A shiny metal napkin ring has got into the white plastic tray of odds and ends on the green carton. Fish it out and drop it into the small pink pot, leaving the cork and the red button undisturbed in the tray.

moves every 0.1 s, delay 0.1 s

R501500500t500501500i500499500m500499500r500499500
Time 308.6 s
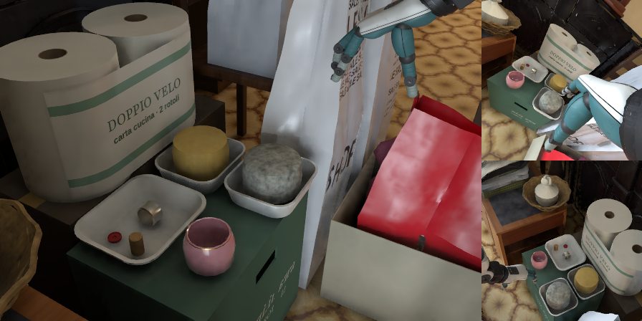C536 R548583414500600500413500550096t515488623i521606624m504606625r487607622e578437392

R495500501t500504501i500498501r500498500
R485501501t500514503i500491502m500493500r500496500
R474503501t500502501i500497501m500496500
R463504502t500499500i500499500m500499500r500499500
R455505502t500499500i500501500m500501500r500497500
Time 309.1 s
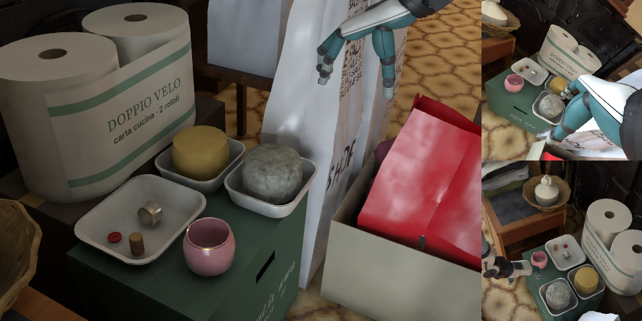C536 R539584415500600500413500550091t515495625i521600626m504601625r488603622e573438392

R452506501t500508501i500496501m500498500r500495500
R450507502500499500500t500503501i500497501m500498500r500496500
R451508502t500513502i500491501m500495500r500496500
R451509502t500499499i500499499m500495500
R452510501m500495500r500497500
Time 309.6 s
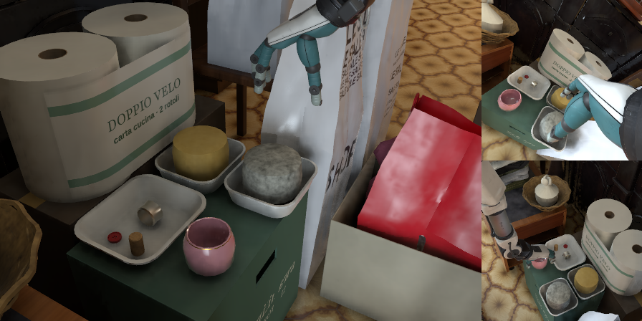C536 R512588416501600499413501549079t515502627i521594627m504598625r488597622e554442392

R451512502i500501499m500496500r500497500
R452514502t500499499i500497500m500496500r500497500
R453516502t500502499i500496500m500496500r500497500
R456518501t500503500i500497500m500496500r500496500
R456521501501499501500t500504500i500497500
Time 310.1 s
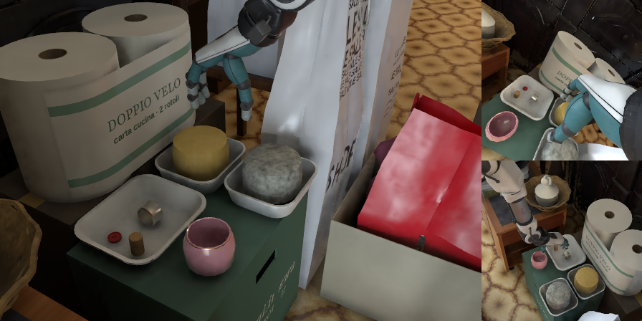C536 R488595417501600499413501549078t515500625i521593626m504592625r488593622e535451389

R456524501t500505501
R459528501t501516500i500493500m500496500
R462531501t500505500i500498500m500498500
R467536502t501514499i500492500m500495500
R473539502t499492500i500503500m500502500
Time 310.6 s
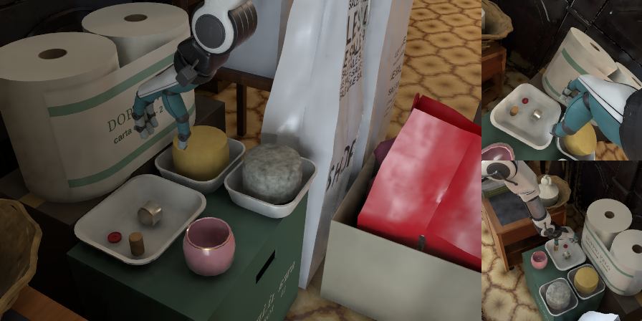C536 R463611417500600500412501548061t515511625i521587626m504587625r488590622e519468387

R478542501
R485540500
R491537500500499500500t500496499
R496531501
R499522501
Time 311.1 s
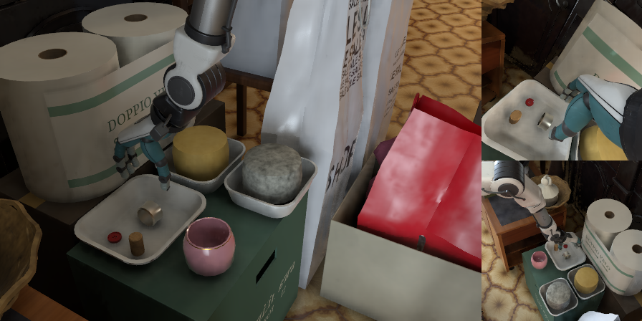C536 R453633418501600499412501548070t515504625i521589626m504589625r488590622e512492385

R500514500
R500508500
hold
hold
hold
R501500500
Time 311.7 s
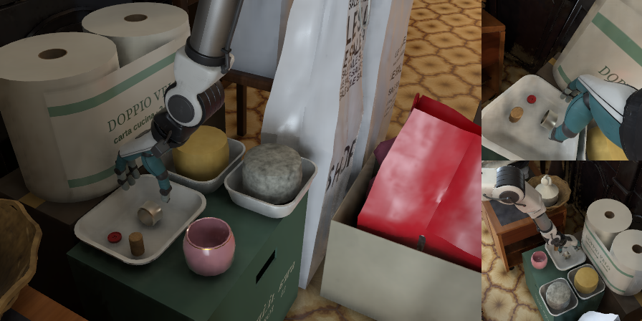C536 R453638418501600500412501548070t515504624i521589626m504589625r488590622e512500385

hold
R502500500
R502499500
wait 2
R501501500
R500507500500501501500
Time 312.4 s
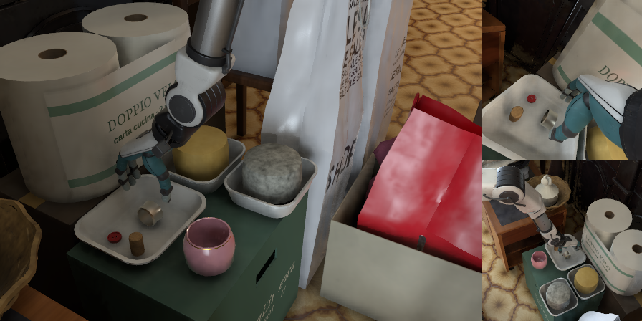C536 R453638418501600500412501548070t515504624i521589626m504589625r488590622e512500385

R500514500
R500520500500501500500
R499522500500501500500
R499520499
R500516499500501501500
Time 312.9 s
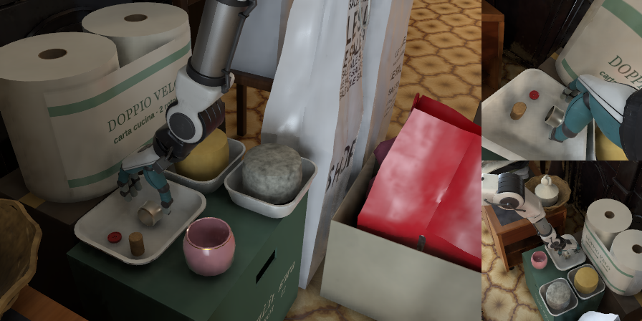C536 R453647418500600499413501549070t515504624i521589626m504589625r488590622e512508384

R500511500
R500507500
hold
hold
Rt500506500i500497500m500495500r500495500
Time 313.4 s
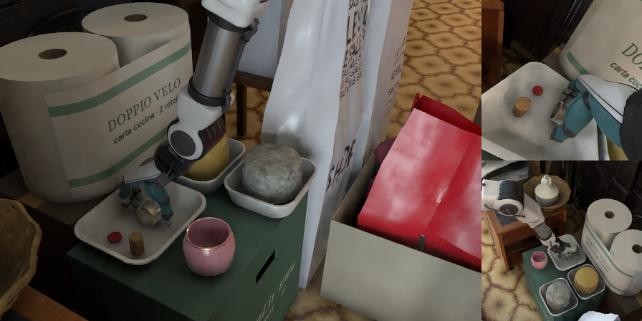C536 R452653417500600499413500550070t515504624i521589626m504589625r488590622e512515383

hold
Rt500506500i500497500m500495500r500495500
Rt500505500i500497500m500495500r500495500
Rt500505500i500496500m500495500r500495500
Rt500504500m500495500r500495500
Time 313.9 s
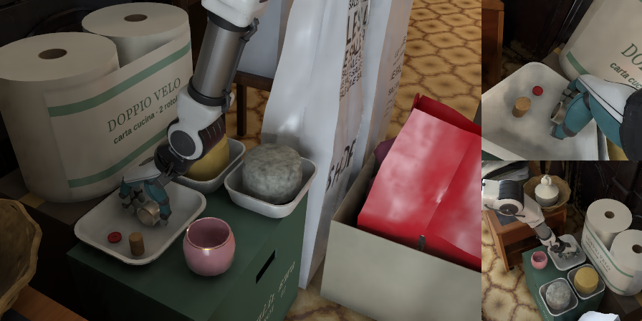C536 R452652417500600499413500550059t515511624i521586626m504583625r488584622e512515383

Rt500504500i500496500m500495500r500495500
Rt500504500i500496500m500495500r500495500
Rt500504500i500496500m500495500r500495500
Rt500504500i500495500m500495500r500495500
Rt500504500i500495500m500495500r500495500
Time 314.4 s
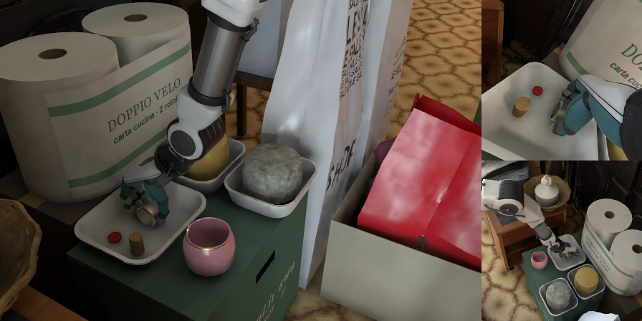C536 R452652418500600499413500550045t515517624i521580626m504575625r488576622e512515383

Rt500499500i500494500m500499500r500495500
Ri500494500r500495500
Ri500494500m500501500r500495500
Rt500501500i500498500m500499500
Rt501509499i500496499m500497499
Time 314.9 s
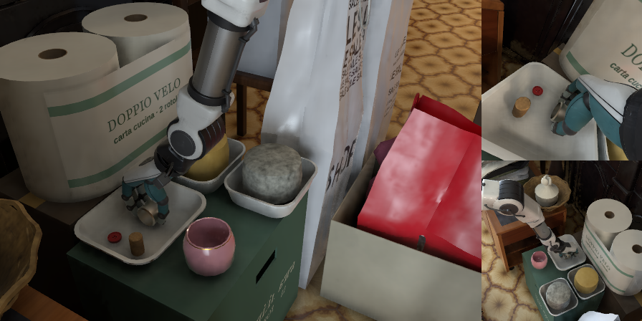C536 R452652418500600499413500550042t515516624i521572626m504573626r488568622e512514383

Rt501516498i500493498m500495499
R501498500t501519496i500491497m500495498
R501490500t501518497i500490498
R501480500i499488497m500493498r500499500
R501469500
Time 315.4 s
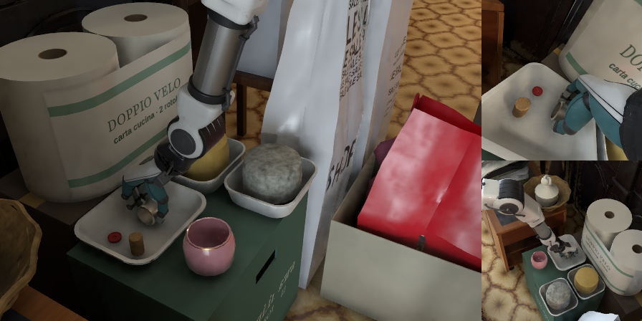C536 R452651417500600499413500550038t515519624i521572625m504572625r488566622e512513384

R503461498
R509456493
R517458487
R525469480
R531479474
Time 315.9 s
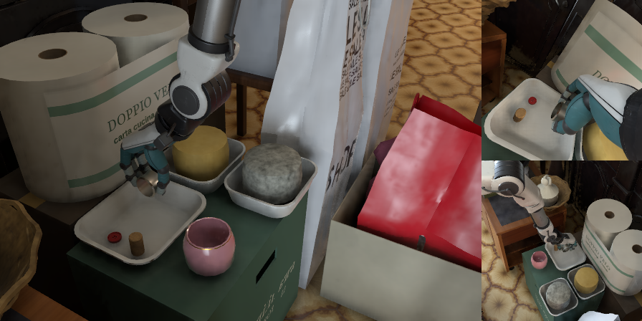C536 R456631414499600500413499550038t515519624i520571625m504572625r488565622e510490384

R535490471500500499500
R536498470e493491493
R535503471
R531505473
R525510480
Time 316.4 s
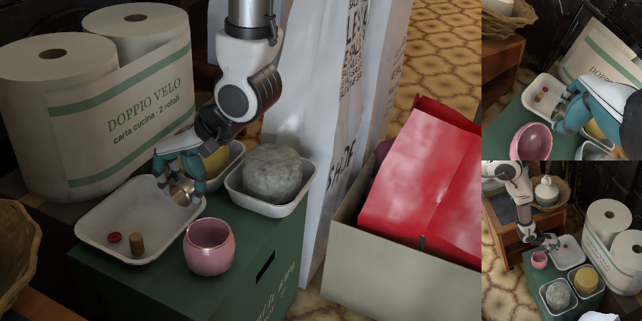C536 R474626399500600500413500550038t515519624i520571625m504572625r488565622e509479382

R517514485
R509513493
R504510498
R502506500
hold
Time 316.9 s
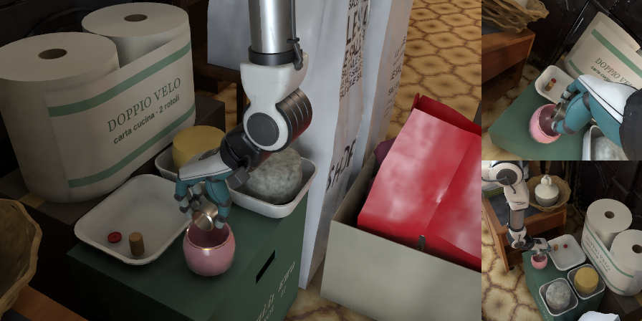C536 R482632392500600500413500550038t515519624i520571625m504572625r488565622e508485382

hold
R501505500
R502511500
R502511499
R501507500t501514498i500492499m500496499
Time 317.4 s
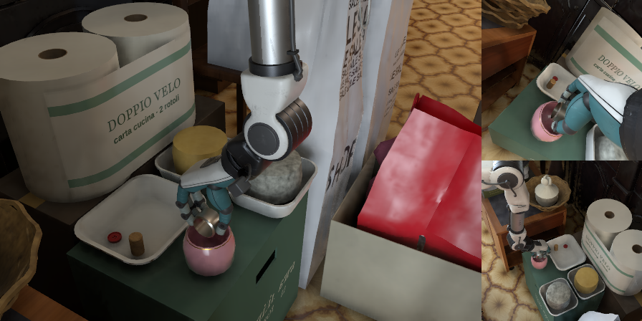C536 R482635392500600500413500550038t515519624i520571625m504572625r488565622e508488382

Rt500505500i500497500m500498500
Rt500499500i500501500m500501500r500501500
Rt500497500i500503500m500503500r500504500
Rt500495500i500505500m500505500r500506500
Rt500492500i500510500m500510500r500515500
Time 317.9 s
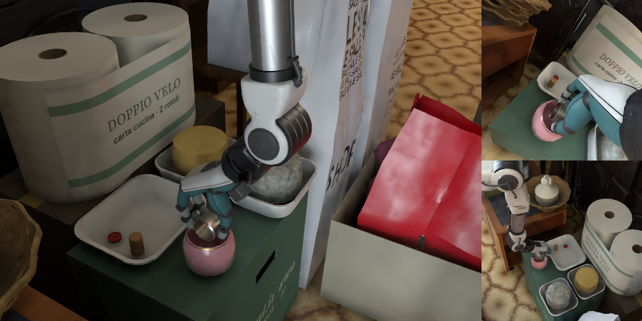C536 R482637392500600500413500550043t515516625i521574626m504574625r488568622e508490382

Rt500495500i500508500m500507500r500514500
hold
Ri500501500
Rt500501500
R501499500
R501492500
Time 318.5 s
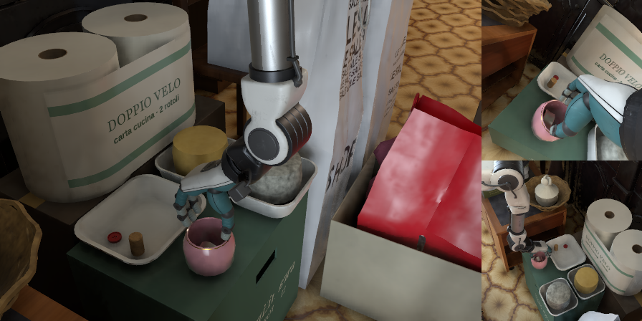C536 R482637392500600500413500550057t515511625i521582626m504582625r488583622e508490382

R501484500
R501475501
R501467501
R500463501
R500463500
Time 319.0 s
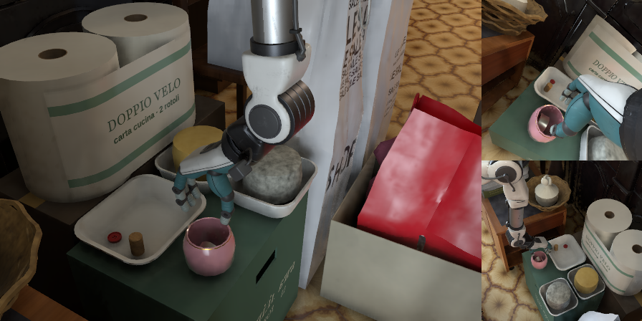C536 R482628392500600500413500550056t515511625i521582626m504582625r488583622e509480382

R501468500
R501473501
R501481501
R501488500
R500494500
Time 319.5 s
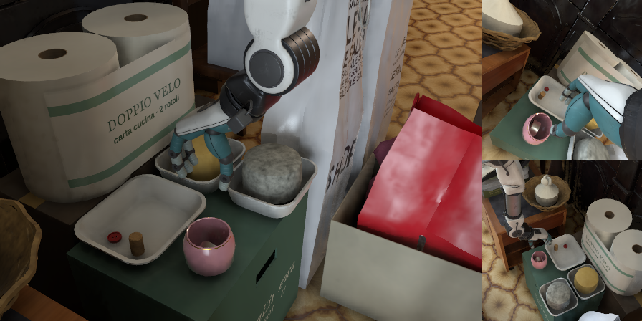C536 R482610392500600500413500550056t515511625i521582626m504582625r488583622e512464379

hold
hold
R501500500
hold
hold
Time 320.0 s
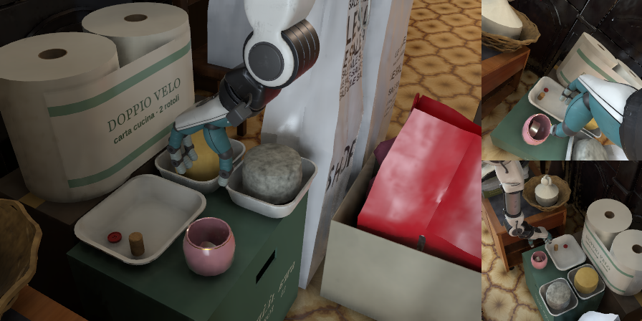C536 R482609392500600500413500550056t515511625i521582626m504582625r488583622e512462379

hold
hold
hold
hold
hold
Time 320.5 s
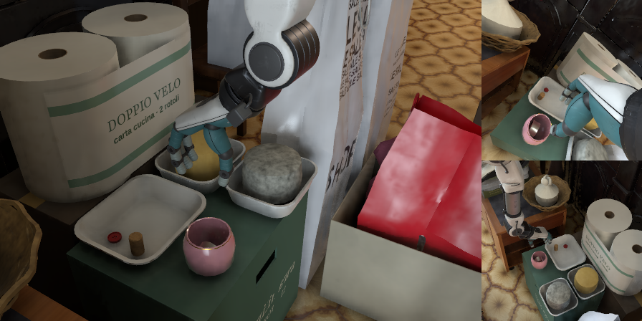C536 R482609392500600500413500550056t515511625i521582626m504582625r488583622e512462379

done
